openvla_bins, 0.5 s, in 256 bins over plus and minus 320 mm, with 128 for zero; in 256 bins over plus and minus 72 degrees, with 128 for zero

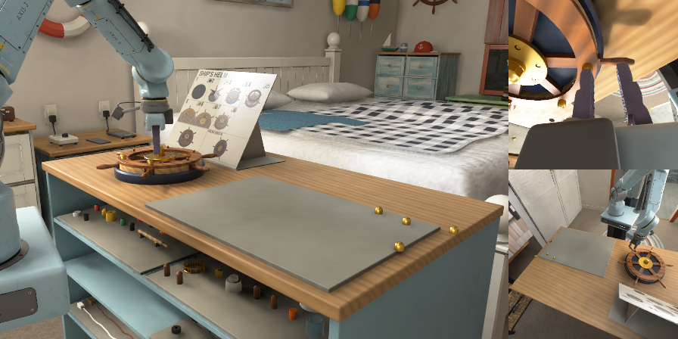R -245 -56 1142, -1 97 25, 21 24 -95, 24. Base. Camera 332, 1 -97 -25

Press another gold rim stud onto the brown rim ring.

167 133 96 128 128 128 85 128 128 128
